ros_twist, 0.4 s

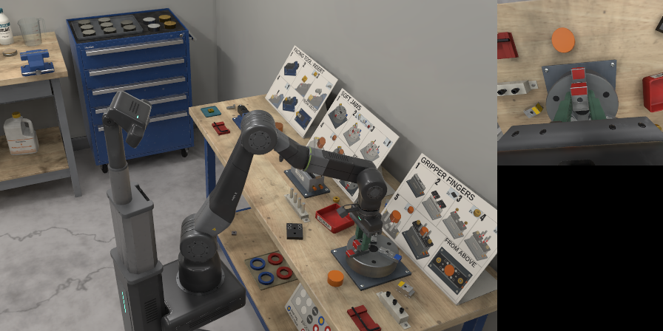R 474 -316 1006, -1 0 -100, 18 98 0, 26. Base. Camera -543 -1204 2168, 46 69 -56, 84 -54 1

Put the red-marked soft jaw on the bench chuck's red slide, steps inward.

twist: {linear: {x: 0.007, y: 0.001, z: -0.025}, angular: {x: 0.00, y: 0.00, z: 0.00}}
gripper: {position: 0.000}
cmd_vel: {linear: {x: 0.000, y: 0.000}, angular: {z: 0.000}}
